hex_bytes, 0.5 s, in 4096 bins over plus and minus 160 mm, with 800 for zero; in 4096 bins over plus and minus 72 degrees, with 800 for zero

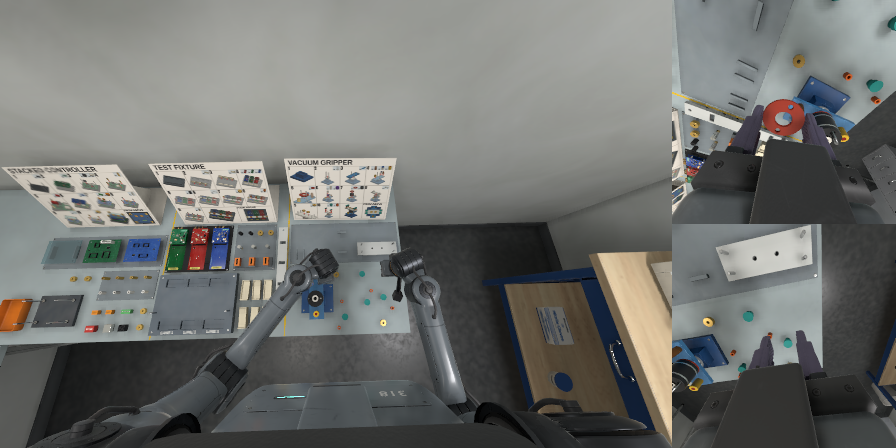R 194 824 91, 0 100 0, 100 0 3, 35. L -54 841 92, -9 100 0, 28 3 -96, 57. Base. Camera 981, 0 95 31, 100 0 0

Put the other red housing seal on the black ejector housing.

800800800800800800A165DCB906577E687D7F2825800800800
